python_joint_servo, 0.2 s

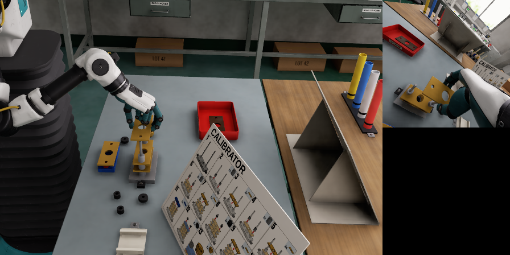R joints 7 41 120 30 -86 24, 455 -377 995, 0 -2 -100, 99 -11 0, 45, tips 15 15 124, 23 76 125, 6 76 125, -10 42 56, -22 42 51. Torso joints 400. Base. Camera 498 -1347 1683, 8 81 -58, 100 -8 3
arm.servo_j([0.130, 0.716, 2.102, 0.530, -1.497, 0.422])
arm.gripper.move(0.045)
arm.move_thumb(0.015, 0.015, 0.124)
arm.move_index(0.023, 0.076, 0.125)
arm.move_middle(0.006, 0.076, 0.125)
arm.move_ring(-0.010, 0.042, 0.056)
arm.move_little(-0.022, 0.042, 0.051)
torso.move(0.400)
base.move(0.000, 0.000, 0.000)

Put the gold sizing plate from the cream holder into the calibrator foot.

arm.servo_j([0.166, 0.567, 2.138, 0.413, -1.605, 0.363])
arm.gripper.move(0.031)
arm.move_thumb(0.019, 0.058, 0.110)
arm.move_index(0.021, 0.054, 0.119)
arm.move_middle(0.005, 0.055, 0.118)
arm.move_ring(-0.011, 0.042, 0.057)
arm.move_little(-0.021, 0.042, 0.051)
